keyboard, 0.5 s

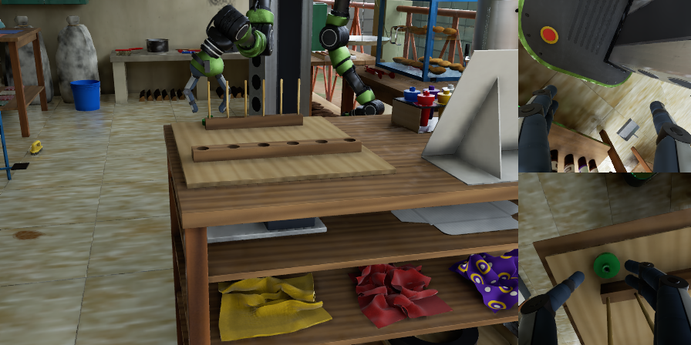R -140 317 1451, 1 100 1, 99 -1 11, 57, tips 0 -38 146, 12 36 147, -12 36 147. L 349 654 2240, -34 91 23, -76 -41 51, 126, tips 0 75 145, 12 -74 147, -12 -74 146. Base. Camera 1179, 0 33 94, 100 -1 0

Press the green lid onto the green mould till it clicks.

-
